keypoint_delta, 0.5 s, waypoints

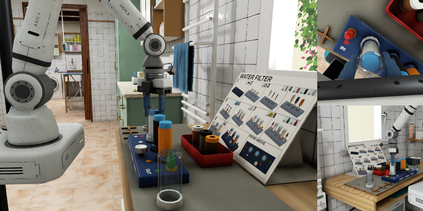R -14 174 795, 0 100 0, 77 0 -64, 51. Base. Camera 309, 0 18 98, 100 0 0

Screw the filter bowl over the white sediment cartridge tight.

R500500500493500507507500493 B500500500
